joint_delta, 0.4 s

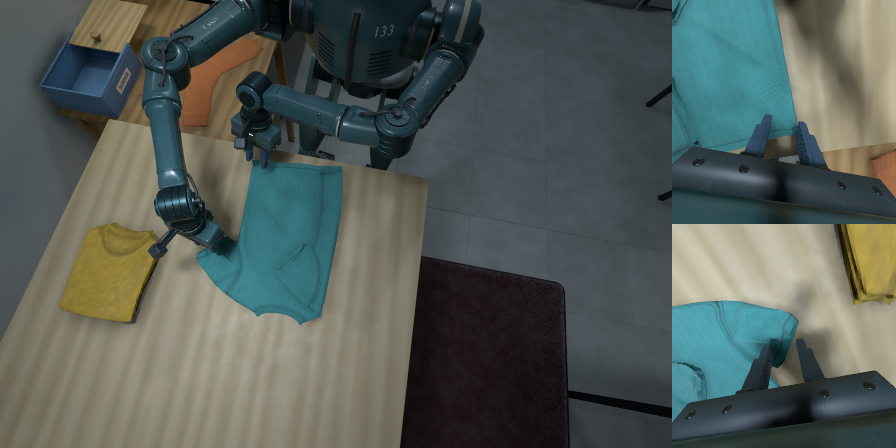R joints 97 26 -106 57 -80 79 39, 623 -218 56, 9 -1 -100, -15 -99 0, 34. L joints 95 -13 -92 84 -100 85 85, 381 -174 77, 26 -6 -96, -23 -97 0, 34. Torso joints 261. Base. Camera 774 118 884, -33 -6 -94, -28 96 4

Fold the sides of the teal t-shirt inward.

R497494500489500499505500 L481451482459489496554500 B500500500
